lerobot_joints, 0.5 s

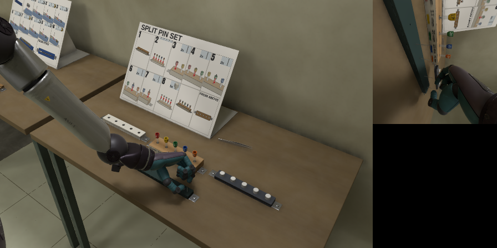R joints -54 89 -36 93 73 -25 -51, 575 36 31, 20 -75 -63, 97 26 0, 8, tips 17 31 106, 18 64 108, 7 43 74, -10 40 66, -22 39 59. Torso joints 836. Base. Camera 181 -442 725, 50 62 -61, 78 -63 0
{"j1.pos": -54.0, "j2.pos": 89.2, "j3.pos": -36.1, "j4.pos": 93.0, "j5.pos": 73.3, "j6.pos": -24.7, "j7.pos": -50.6, "grip.pos": 8, "thumb_x.pos": 17.5, "thumb_y.pos": 30.8, "thumb_z.pos": 106.4, "index_x.pos": 17.8, "index_y.pos": 63.5, "index_z.pos": 107.8, "middle_x.pos": 6.6, "middle_y.pos": 43.4, "middle_z.pos": 74.0, "ring_x.pos": -9.8, "ring_y.pos": 39.6, "ring_z.pos": 66.2, "little_x.pos": -21.6, "little_y.pos": 38.6, "little_z.pos": 59.1, "t1.pos": 836.0, "forward.pos": 0.0, "left.pos": 0.0, "turn_left.pos": 0.0}

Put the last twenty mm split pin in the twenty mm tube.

{"j1.pos": -53.0, "j2.pos": 89.8, "j3.pos": -35.8, "j4.pos": 92.1, "j5.pos": 71.5, "j6.pos": -24.2, "j7.pos": -48.8, "grip.pos": 8, "thumb_x.pos": 17.6, "thumb_y.pos": 30.3, "thumb_z.pos": 106.9, "index_x.pos": 18.3, "index_y.pos": 63.4, "index_z.pos": 107.7, "middle_x.pos": 6.6, "middle_y.pos": 43.5, "middle_z.pos": 74.1, "ring_x.pos": -9.8, "ring_y.pos": 39.7, "ring_z.pos": 66.3, "little_x.pos": -21.4, "little_y.pos": 38.6, "little_z.pos": 59.2, "t1.pos": 837.4, "forward.pos": -0.2, "left.pos": 0.0, "turn_left.pos": 0.0}
